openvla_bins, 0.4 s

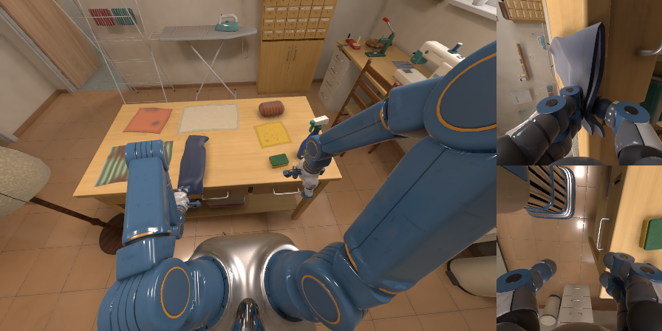R 204 69 630, 0 56 83, -8 -83 55, 56, tips 0 -40 116, 15 39 118, -15 39 118. L -306 120 806, -7 -58 81, 3 81 58, 3, tips 0 22 113, 15 -3 117, -15 -4 118. Camera 1613, 0 -56 -83

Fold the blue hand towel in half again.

128 128 128 128 128 128 125 128 128 128 128 128 128 128 128 128 128 128 123 120 130 128 0 128 127 128 128 128 128 128 128 128
